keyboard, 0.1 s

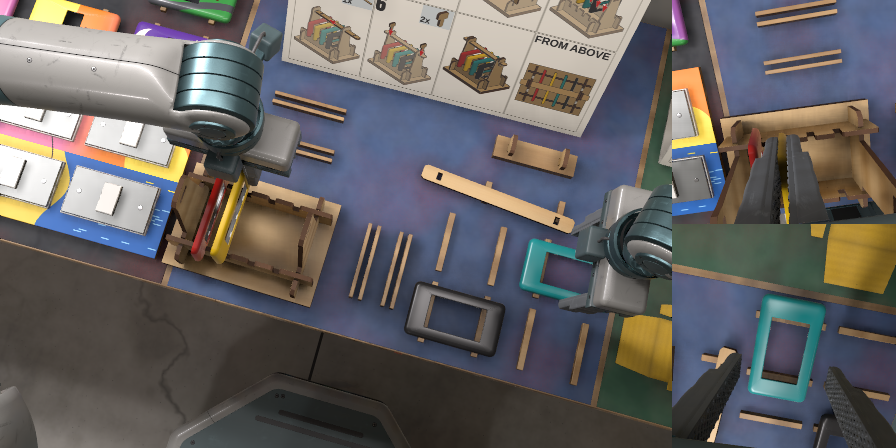R 314 936 145, -2 100 3, -23 2 -97, 81. L -89 888 252, 0 100 0, 96 0 -28, 7. Base. Camera 1001, 2 98 21, 100 -2 0

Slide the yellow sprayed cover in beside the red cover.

R> d1 f1 L> f1 x7
